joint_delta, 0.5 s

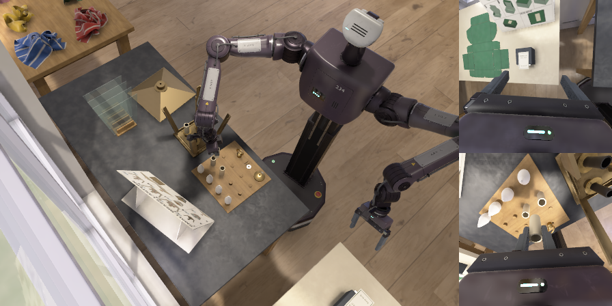R joints 85 52 -113 86 -66 13 -12, 451 -287 185, -18 18 -97, -70 -71 0, 24. L joints -2 119 -6 126 -54 -7 110, 450 424 397, 41 22 -88, -27 -90 -35, 110. Torso joints 944. Base. Camera 1126 221 1725, -40 -26 -88, -64 77 7

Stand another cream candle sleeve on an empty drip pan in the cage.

R591595416449431543206476 L499501502499499502501500 T499 B500500500
